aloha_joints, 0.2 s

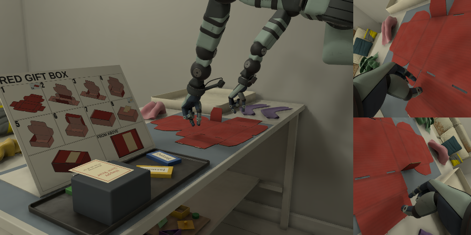R joints 107 26 24 96 16 5 -42, 501 -211 826, -26 -8 -96, 91 32 -27, 13, tips 12 22 105, 13 58 105, 5 36 62, -8 33 56. L joints 106 9 26 87 18 -1 -29, 528 120 832, -28 9 -96, -90 34 29, 10, tips 12 -23 104, 13 -55 105, 5 -36 63, -9 -34 55. Torso joints 784. Base. Camera -48 1101 1123, 54 -81 -23, -83 -56 1
[1.851, 0.164, 0.454, 1.523, 0.314, -0.018, -0.514, 0.12, 0.012, -0.023, 0.104, 0.013, -0.055, 0.105, 0.005, -0.036, 0.063, -0.009, -0.034, 0.055, 1.876, 0.455, 0.426, 1.678, 0.287, 0.089, -0.737, 0.16, 0.012, 0.022, 0.105, 0.013, 0.058, 0.105, 0.005, 0.036, 0.062, -0.008, 0.033, 0.056, 0.784, 0.000, 0.000, 0.000]

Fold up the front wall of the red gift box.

[1.816, 0.213, 0.407, 1.421, 0.309, -0.084, -0.518, 0.15, 0.012, -0.022, 0.104, 0.013, -0.056, 0.105, 0.005, -0.036, 0.063, -0.009, -0.033, 0.056, 1.813, 0.406, 0.460, 1.522, 0.363, 0.017, -0.606, 0.16, 0.012, 0.022, 0.105, 0.013, 0.057, 0.105, 0.005, 0.037, 0.063, -0.008, 0.033, 0.055, 0.785, 0.000, 0.000, 0.000]
